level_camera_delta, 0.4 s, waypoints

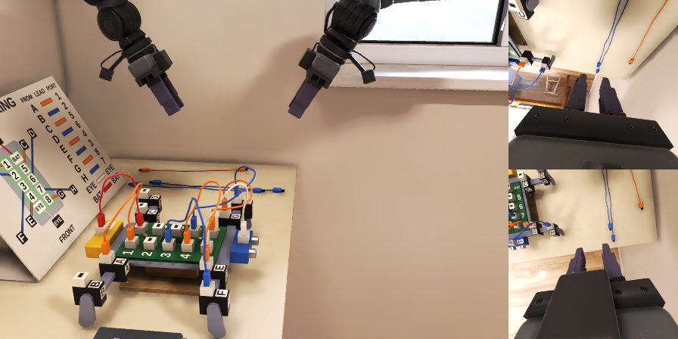R 89 276 998, -50 87 6, 10 0 99, 32. L -176 289 1055, 50 87 -5, 10 0 100, 25. Base. Camera 504, 0 38 92, 100 0 0

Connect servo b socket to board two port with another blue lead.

R500501497500500500500 L499501497500500500500 B517498492
